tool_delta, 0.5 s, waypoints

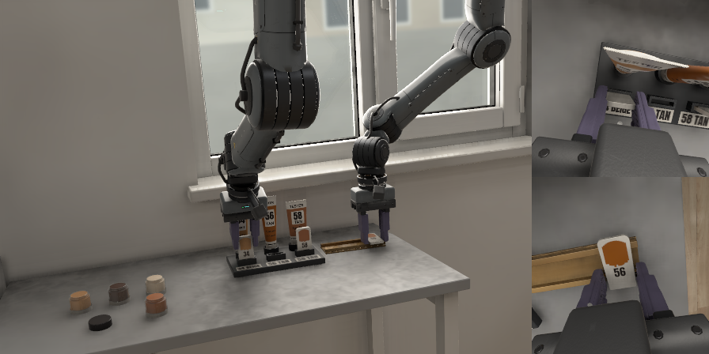R 228 426 1254, 0 100 0, 99 0 16, 39. L -78 378 1160, -7 94 33, 98 -1 22, 33. Base. Camera 1211, -2 20 98, 100 8 0

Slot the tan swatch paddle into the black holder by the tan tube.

R500500501500500500461 L500500500500500500511 B500500500
